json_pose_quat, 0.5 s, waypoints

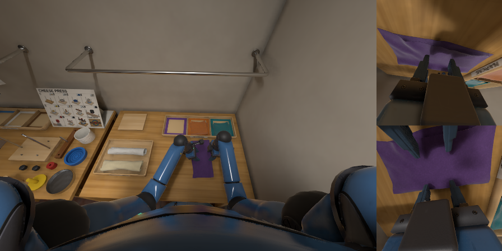R 441 -161 37, -1 18 -98, 100 3 0, 50. L 439 -70 40, 2 -44 -90, 100 3 1, 49. Base. Camera 104 -2 832, 59 -2 -80, -3 -100 0
{"right": {"position": [0.441, -0.161, 0.037], "rotation": [0.065, -0.694, -0.714, -0.063], "gripper": 0.050}, "left": {"position": [0.439, -0.070, 0.040], "rotation": [0.165, 0.679, 0.698, -0.154], "gripper": 0.049}, "base": [0.000, 0.000, 0.000]}

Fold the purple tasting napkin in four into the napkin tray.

{"right": {"position": [0.439, -0.155, 0.017], "rotation": [0.060, -0.695, -0.715, -0.056], "gripper": 0.051}, "left": {"position": [0.439, -0.068, 0.018]}}
